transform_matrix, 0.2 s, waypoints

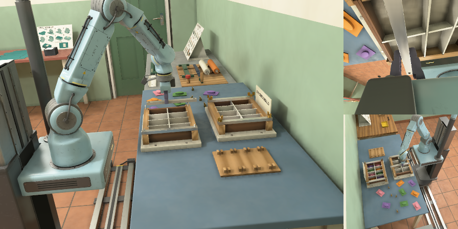R 429 263 124, 0 0 -100, -1 -100 0, 17. Base. Camera 409 -1046 603, 3 92 -39, 100 -6 -7
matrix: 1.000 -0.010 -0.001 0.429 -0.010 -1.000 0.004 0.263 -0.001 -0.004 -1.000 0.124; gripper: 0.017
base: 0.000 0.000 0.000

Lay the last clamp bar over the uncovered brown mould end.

matrix: 1.000 -0.002 -0.001 0.415 -0.002 -1.000 0.004 0.308 -0.001 -0.004 -1.000 0.124; gripper: 0.000
